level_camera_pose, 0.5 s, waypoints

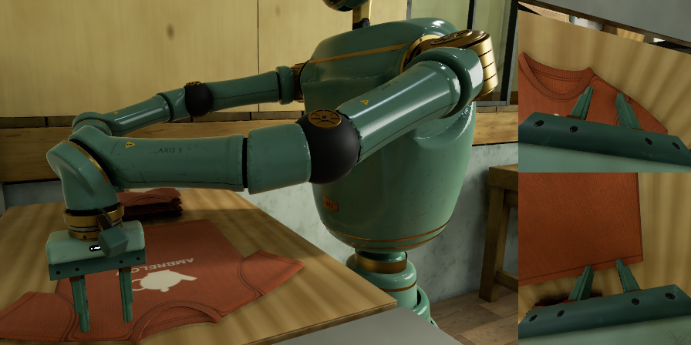R -367 277 812, 0 100 1, -92 0 -39, 42. L -208 284 449, 1 100 0, -92 1 -39, 42. Base. Camera 1111, 0 19 98, 100 1 0
R408569453500600501408500461042 L448571362501600500408501461042 B500500500

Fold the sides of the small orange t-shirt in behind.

R408573453500600501408500461042 L448574362501600500408501461042
